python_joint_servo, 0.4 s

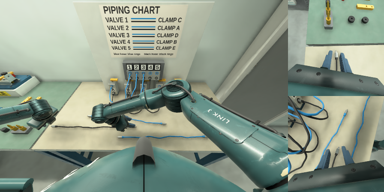R joints 79 -20 -113 70 71 -100 154, 393 74 69, 28 -49 -82, -86 -50 0, 37. L joints 92 79 -124 103 45 -70 117, 391 555 72, 14 56 -82, 97 -25 0, 24. Torso joints 486. Base. Head 0 45. Camera 111 0 566, 71 0 -71, 0 -100 0
right.servo_j([1.379, -0.352, -1.966, 1.220, 1.242, -1.745, 2.688])
right.gripper.move(0.037)
left.servo_j([1.602, 1.387, -2.168, 1.798, 0.793, -1.229, 2.047])
left.gripper.move(0.024)
torso.move(0.486)
base.move(0.000, 0.000, 0.000)
head.move(-0.001, 0.787)

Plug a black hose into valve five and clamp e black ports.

right.servo_j([1.370, -0.354, -1.969, 1.210, 1.234, -1.737, 2.684])
left.servo_j([1.588, 1.373, -2.171, 1.789, 0.787, -1.226, 2.069])
head.move(-0.001, 0.784)
